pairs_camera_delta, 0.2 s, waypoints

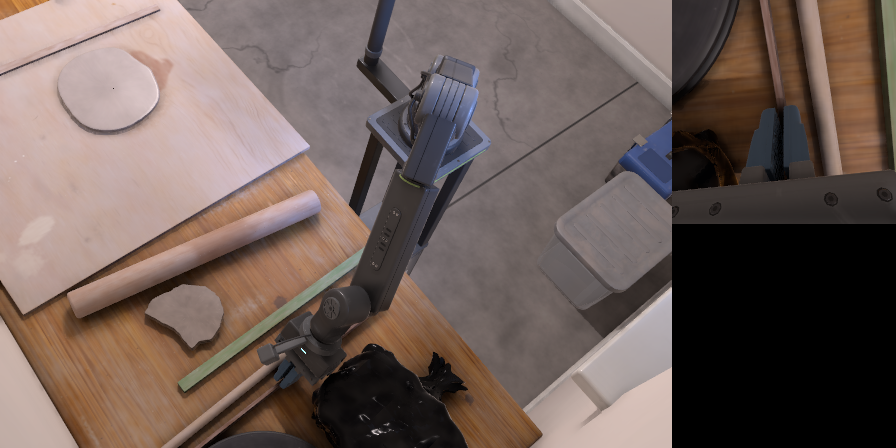R -78 248 1145, -50 68 54, -65 -70 29, 5. Camera 1147, 14 -49 -86

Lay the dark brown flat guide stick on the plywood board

position x=+3 y=-9 z=-16 rotation rx=-0.1 ry=+0.0 rz=+0.0 grip=-5
